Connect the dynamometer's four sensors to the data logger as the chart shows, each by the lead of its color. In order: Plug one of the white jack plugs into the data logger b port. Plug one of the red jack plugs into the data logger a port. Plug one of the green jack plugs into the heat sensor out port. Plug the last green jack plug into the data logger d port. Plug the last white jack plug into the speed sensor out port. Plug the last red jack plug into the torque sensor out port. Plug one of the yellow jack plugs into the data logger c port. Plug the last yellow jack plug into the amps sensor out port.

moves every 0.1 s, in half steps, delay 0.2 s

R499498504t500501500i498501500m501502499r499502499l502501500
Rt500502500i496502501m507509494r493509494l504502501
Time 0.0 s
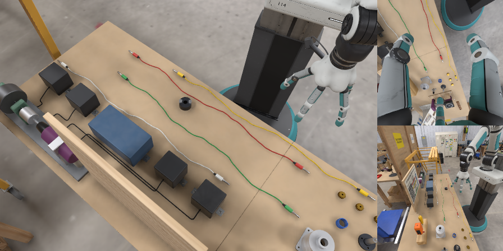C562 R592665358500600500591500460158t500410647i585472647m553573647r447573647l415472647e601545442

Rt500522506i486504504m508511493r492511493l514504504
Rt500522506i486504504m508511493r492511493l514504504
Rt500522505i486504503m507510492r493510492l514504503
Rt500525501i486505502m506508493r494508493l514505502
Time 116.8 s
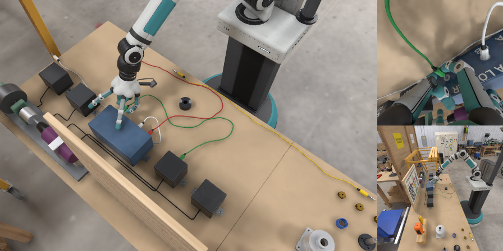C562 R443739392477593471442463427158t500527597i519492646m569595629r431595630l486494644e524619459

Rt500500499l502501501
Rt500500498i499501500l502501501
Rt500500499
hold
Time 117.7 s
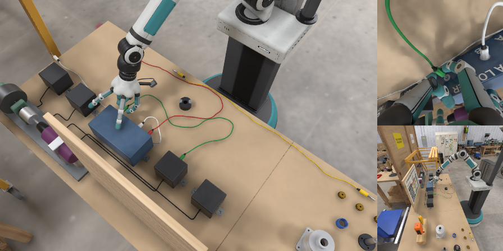C562 R444738392477593470442462427158t500527599i519494646m569595629r431595630l485495646e524619459

R520504524t500500499
R518502520
R511500513t500500502m501500500
Rm501499500
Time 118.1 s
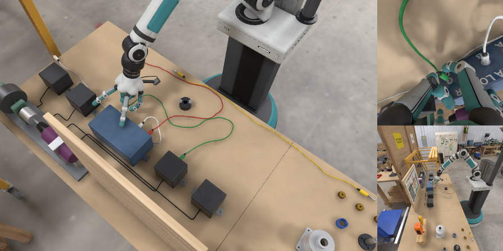C562 R447739396477593470442462428158t500528598i519494646m569595629r431595630l485495646e526617461

R501500503
Rt500500498m499497501
Ri494502500m499497502l506502500
Rt500500499l508503497
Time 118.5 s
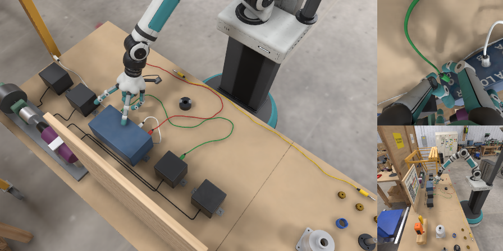C562 R448739397477593470442462428158t500528599i519494646m569595629r431595630l485495646e526617462

Rt500500501i493502499m500499500l509503496
Rt500500502i491503497m501501500l510504495
Rt500500502i491503496m501502498l509503495
Ri490503496l509503495
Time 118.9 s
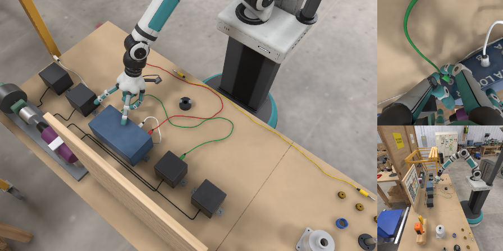C562 R448739397477592470442462428158t500528598i513496646m569594630r431595630l492497644e526616462

Rt500500499i490503495m499499501l511503493
Rt500500498m498498502l512502492
Rl512501492
Rm498497502l512500492
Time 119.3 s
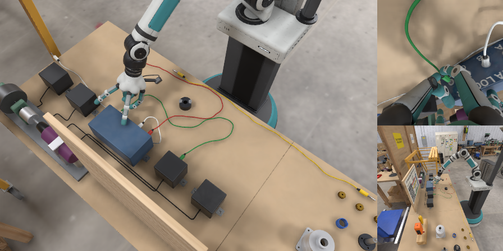C562 R448739397477593470442462428158t500528599i511497646m569596629r431595630l494499644e526617462

Rt500500502l513500492
hold
hold
R496498495
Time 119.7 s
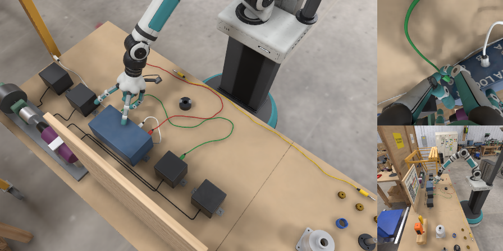C562 R448739397477592470442462428158t500528599i511497646m568594630r431595630l494498643e526616462

R490496489
R488494486
R486494484
R485492482
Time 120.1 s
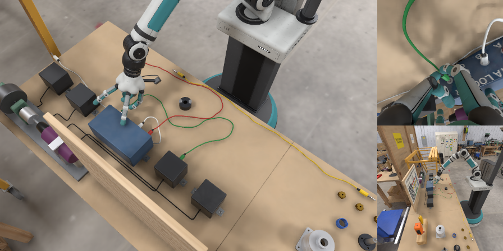C562 R447739396477593470442462428157t500528600i512494647m567592631r431595630l495496644e526617461

R484492481
R485492479m502503498l507511494
R483492478t500500498l508512493
R482494475m502503498
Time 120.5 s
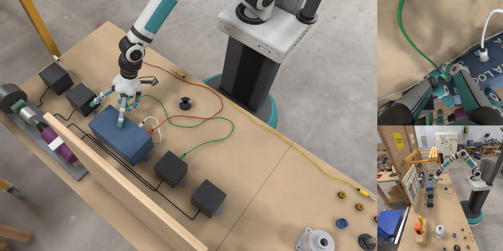C562 R445738394478593471442463427156t500528600i513490648m567592632r431595630l495491644e525619460

R484494476
hold
Rt500500501l509513492
R498496496
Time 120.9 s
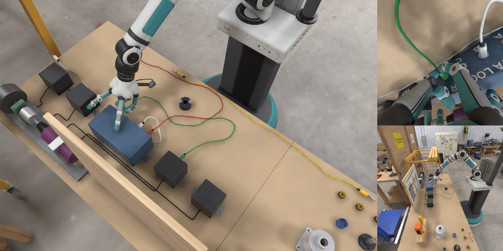C562 R443738391478593471442464427158t500528598i512489648m569596629r431595630l494490644e523621458

R503500502
R508502510
R510500511499500502500
R507498507t500500499
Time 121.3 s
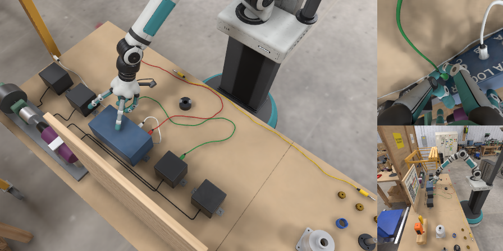C562 R444738392477593471442463427158t500528599i512493647m569596629r431595630l494495644e524620459

Ri490501495
R503496502t500500501l509505493
Rt500500502
Rt500500501i505498500l495498500
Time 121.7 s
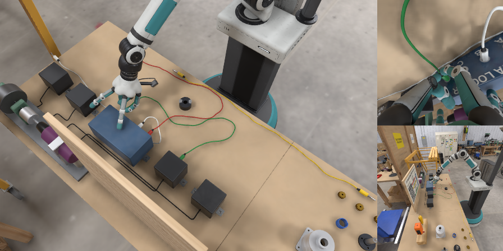C562 R445739393477593471443463427158t500528598i511498646m569596629r431595630l494500643e525619460

Rt500500498
Ri506498500l495497500
Rt500500499l494496501
R501500503i501499500l494497503
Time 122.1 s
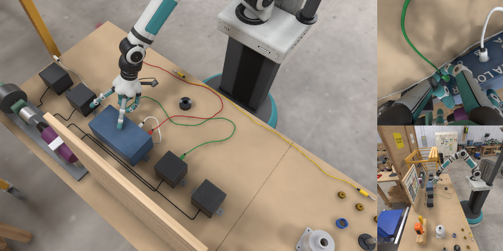C562 R445738393477593471443463427158t500528598i514497646m569596629r431595630l490499642e525619460

Rt500500501i499499500l496498503
Rt500500502l499499502
Rl500499501
Rt500500499l500499501
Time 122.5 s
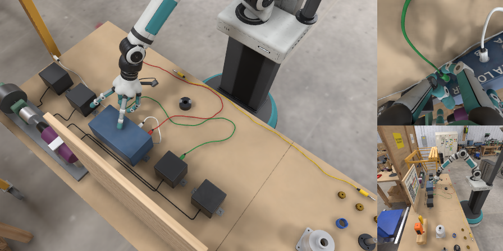C562 R445739393477593471443463427158t500528599i516495646m569596629r431595630l484496645e525619460

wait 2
Rt500500501
hold
R501494503t500500501
R506478509t500500501
R512464514500502500500t500500498
R519462523500512500500
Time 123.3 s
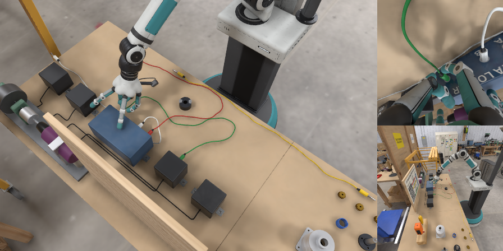C562 R445738393477593471443463427158t500528599i516495646m569596629r431595630l484495646e525619460

R522472532501522498500t500500499
R515482537499530497500t500500501
R501488540499536497500t500500502
R477492545502538497500t500500502
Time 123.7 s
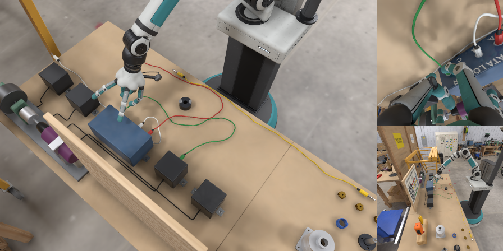C562 R448732398475593473436463432158t500528598i516495646m569596629r431595630l484495646e530613464

R455496550502536497500
R444498550499536497500t500499498
R441498546499538497500
R442498545501538498500t500500499
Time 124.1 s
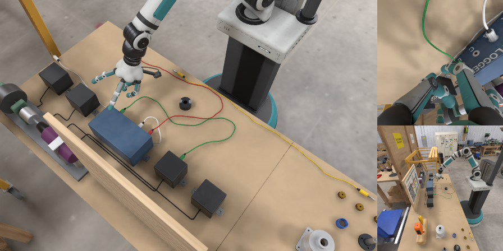C562 R444730407471594481420465452158t500528600i516495646m569596629r431595630l484495646e531612466

R442498545501536498500
R443500543501536498500t500500501
R442498542501538498500t500500502
R442498542501538498500t500500501
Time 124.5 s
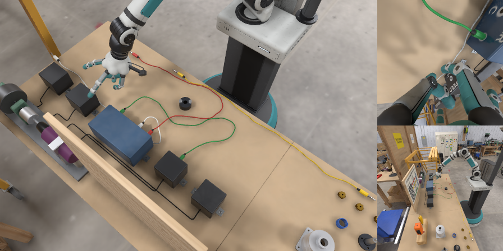C562 R431730417468594489409467475158t500528598i516495646m569596629r431595630l484495646e525615467

R442498542501536498500t500500498
R442498542501536498500t500500498
R442498542501538498500
R442498542500538500500
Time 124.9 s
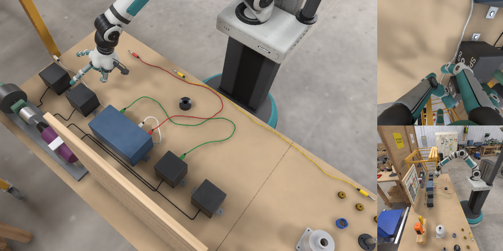C562 R419730426469595498405469501158t500528599i516495646m569596629r431595630l484495646e518621467

R442498542500536500500t500500501
R442498542501536498500t500500502
R443500540501536498500
R442504537501536498500t500500498
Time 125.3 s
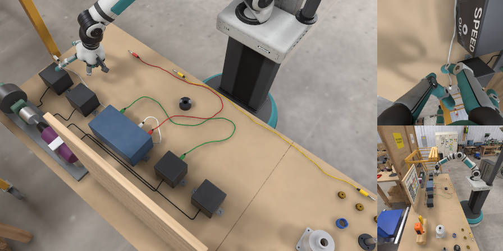C562 R406730435471595507409470528158t500528598i516495646m569596629r431595630l484495646e510628468

R442508537501536498500t500500498
R445510537501536498500t500500499
R447510533500534500500t500500501
R458510526500526500500
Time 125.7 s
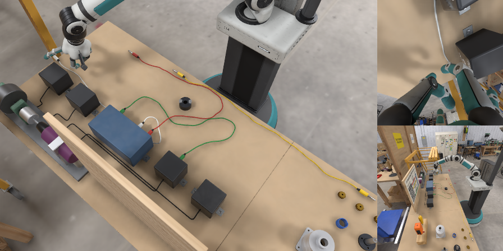C562 R393732444476596515419472551158t500528597i516495646m569596629r431595630l484495646e500641468

R472508516500518500500t500500502
R488502509
R498498503t500500498
Rt500500498
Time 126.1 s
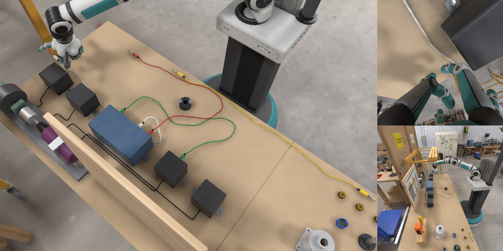C562 R383734450481596519431473567158t500528599i516495646m569596629r431595630l484495646e491658469

R503498499500500500500t500500499
Rt500500501
hold
Rt500500502
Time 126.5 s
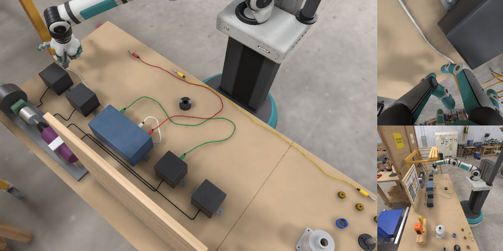C562 R383734450481596519431473567158t500528598i516495646m569596629r431595630l484495646e491658469

hold
R504496500t500500498
Rt500500498
R504496500
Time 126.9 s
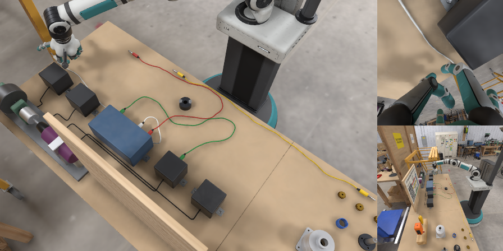C562 R383734450481596519431473567158t500528600i516495646m569596629r431595630l484495646e491658469

Rt500500501
hold
Rt500500502
hold
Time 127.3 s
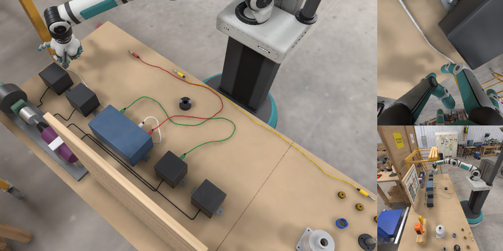C562 R383734450481596519431473567158t500528598i516495646m569596629r431595630l484495646e492657469

Rt500500498 B501498500
Rt500500498 B501495500
B501492500
Rt500500501 B501491500
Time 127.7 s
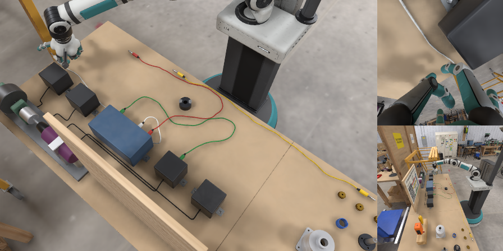C562 R383734450481596519431473567158t500528599i516495646m569596629r431595630l484495646e491657469

Rt500500502 B502493500
Rt500500502 B501495500
hold
Rt500500498
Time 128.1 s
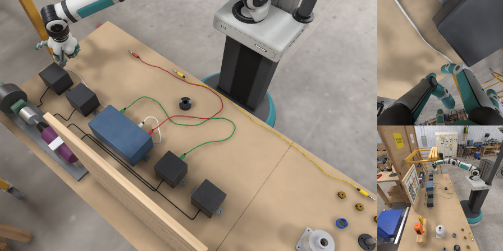C562 R380734452481596519431473567158t500528599i516495646m569596629r431595630l484495646e488657470

hold
Rt500500499
hold
Rt500500501
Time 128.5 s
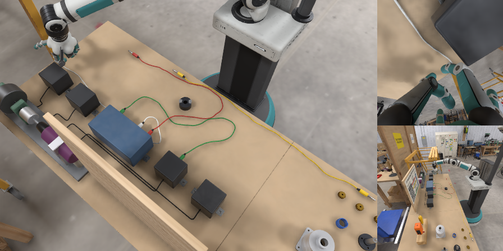C562 R380734452481596519431473567158t500528598i516495646m569596629r431595630l484495646e488657471

Rt500500502
hold
Rt500499499
hold
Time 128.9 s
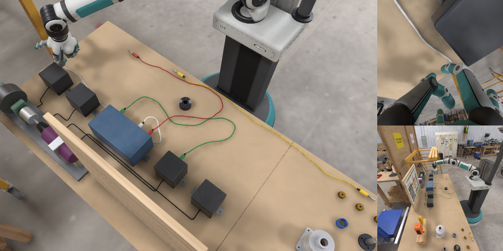C562 R380734452481596519431473567158t500528599i516495646m569596629r431595630l484495646e488657471

Rt500500499
hold
Rt500500501
Rt500500501
hold
Rt500500498
Rt500500498
Rt500500499
Rt500500501
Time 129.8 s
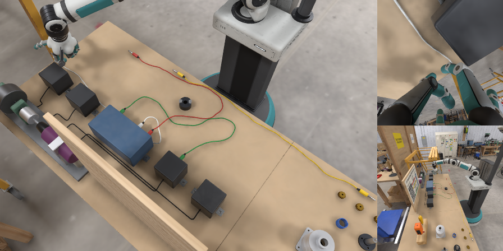C562 R380734452481596519431473567158t500528598i516495646m569596629r431595630l484495646e488657471

hold
Rt500500502
hold
Rt500500498
Rt500500498
Rt500500499
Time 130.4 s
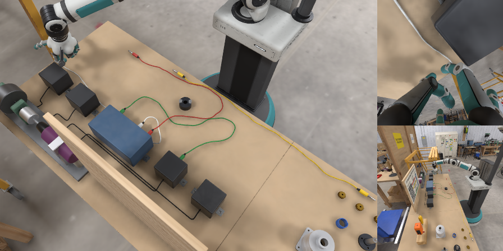C562 R380734452481596519431473567158t500528599i516495646m569596629r431595630l484495646e488657471

Rt500500501
R505498499 B500499500
R509498496t500500502 B501496500
R515496495 B501493500
R516498493t500500498 B501491500
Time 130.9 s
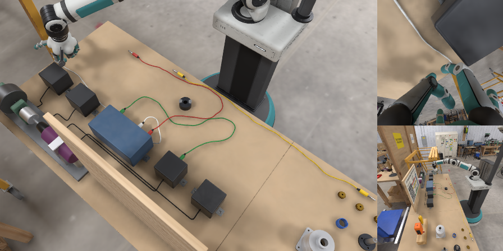C562 R380734452481596519431473567158t500528598i516495646m569596629r431595630l484495646e488657471

R520498491t500500498 B501490500
R523498489 B502488500
R527496486t500500501 B502486500
R528498484 B502485500
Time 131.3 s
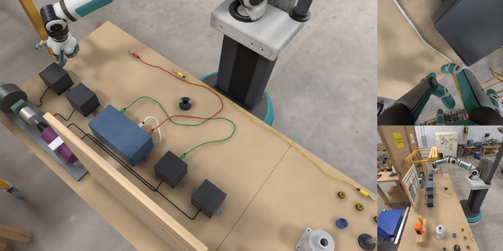C562 R380734452481596519431473567158t500528598i516495646m569596629r431595630l484495646e487653472

R530498485t500500502 B502485500
R529496487 B502485500
R529496487t500500498 B502485500
R527498486t500500498 B502486500
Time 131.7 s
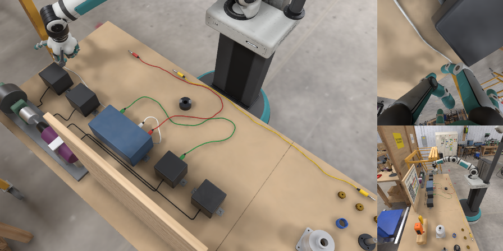C562 R380734452481596519431473567158t500528599i516495646m569596629r431595630l484495646e485647474

R524498487 B502487500
R523496489t500500501 B502488500
R520498491t500500502 B501489500
R516498493t500500502 B501492500
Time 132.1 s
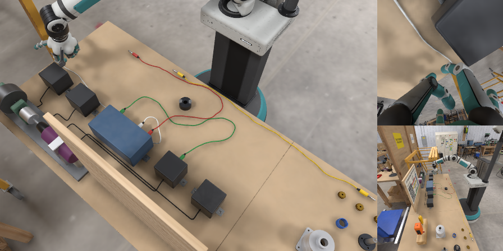C562 R380734452481596519431473567158t500528598i516495646m569596629r431595630l484495646e482641476

R512496496 B501494500
R509496496t500500498
hold
Rt500500499
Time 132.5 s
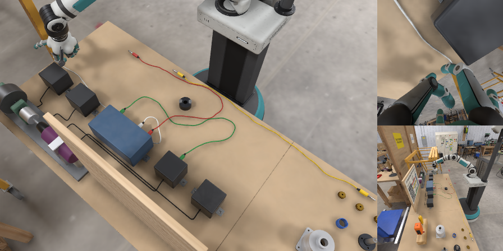C562 R380734452481596519431473567158t500528600i516495646m569596629r431595630l484495646e481640477

hold
R502498501t500500501
Rt500500502
hold
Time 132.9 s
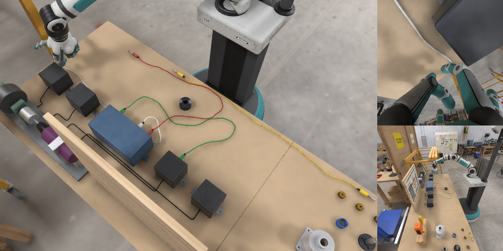C562 R380734452481596519431473567158t500528598i516495646m569596629r431595630l484495646e481640477

Rt500499499
hold
Rt500500499
hold
R494498506t500500501
R475498515t500500501
R454500526
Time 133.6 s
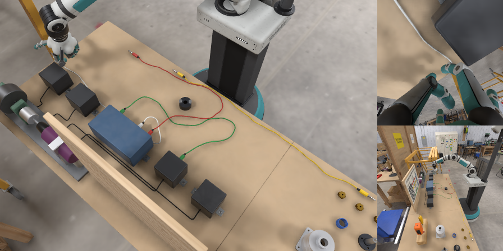C562 R380734452481596519431473567158t500528598i516495646m569596629r431595630l484495646e481640477

R437500534t500500498
R433498537t500500498
R442498530t500500499
R461498521t500500501
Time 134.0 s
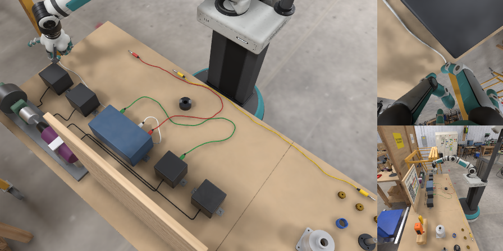C562 R371734456481596519431473567158t500528599i516495646m569596629r431595630l484495646e475648479

R485498509
Rt500500502
hold
Rt500500498
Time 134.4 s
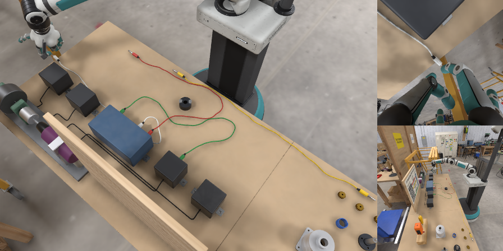C562 R362734461481596519431473567158t500528599i516495646m569596629r431595630l484495646e470660480

R502504501499502502500
R502520504499504502500t500500499
R504532505500506500500
R502534504t500500501
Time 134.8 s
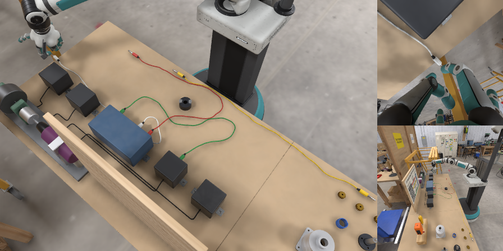C562 R361735461480596519432473568158t500528597i516495646m569596629r431595630l484495646e470660480

R502530501502504501500t500500502
R503524502
R504522500t500500498
R503520502t500500498
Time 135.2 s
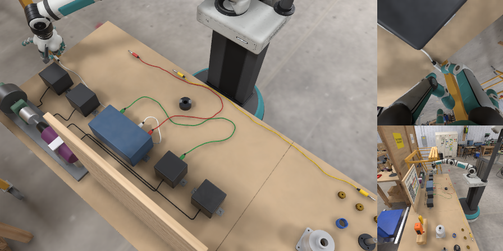C562 R362743462481596520434472570158t500528599i516495646m569596629r431595630l484495646e469664480

R503518502
Rt500500501
Rt500500502i500500501l500500501
Rt500500502
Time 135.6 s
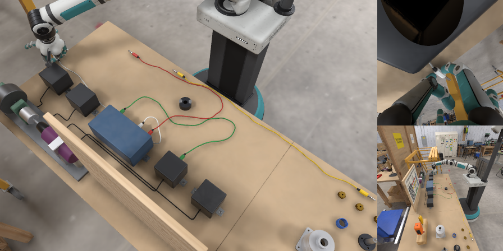C562 R362746462481596521434472570158t500528597i515495646m569596629r431595630l484495646e469665480

Ri500499501l501499501
R502504501t500500498i500498501l501498501
Ri494500500l506500500
Ri489503494l511503494
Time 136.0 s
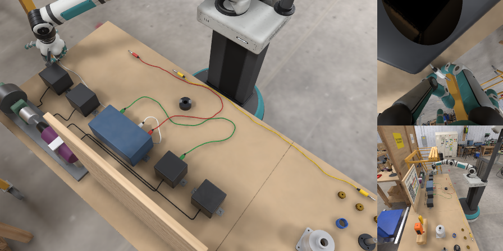C562 R362746462481596520434472570158t500528599i515496646m569596629r431595630l485496646e469666480

Rt500500501i490503494
Ri493501495l508501495
Rt500500502l507499496
Ri494499497
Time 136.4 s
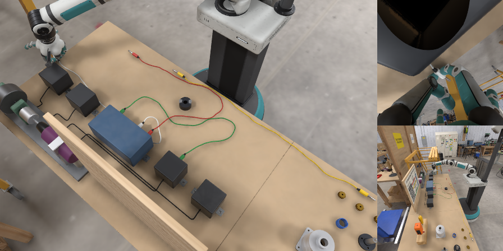C562 R362747461481596520434472570158t500528598i512498645m569596629r431595630l488498645e469666480

Rt500500499l506499497
hold
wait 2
R504484500
R506466501
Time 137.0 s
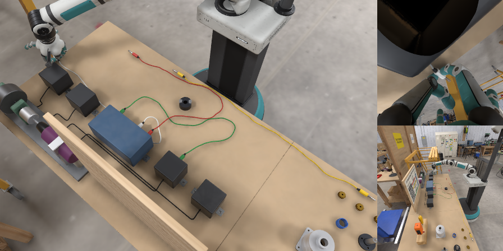C562 R362747462481596520434472570158t500528598i512497645m569596629r431595630l488497645e469666480

R513452501t500500502
R521450501t500500499
R523456500
R521466501t500500499
